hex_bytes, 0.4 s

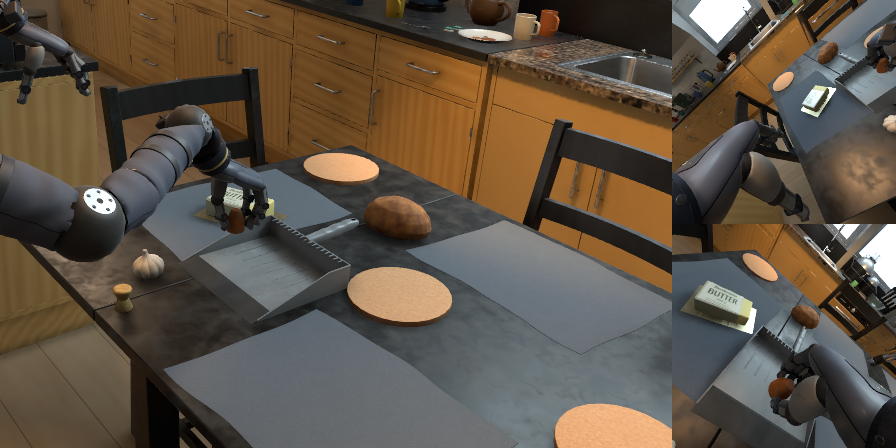R -138 598 1222, -1 100 0, 74 1 67, 26, tips 15 26 124, 22 67 125, 4 67 125, -12 61 122, -28 63 109. L -491 433 1366, 0 100 0, -76 0 -65, 96, tips 15 12 123, 21 -106 124, 4 -106 125, -13 -107 122, -28 -104 102. Camera 711, 3 44 90, 100 -7 0

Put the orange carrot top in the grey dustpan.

9119F1AA280C7F07FAE258008008008008008008008008008008008008008008007FE8018008008007FF000800800800800800800800800800800800800800800800
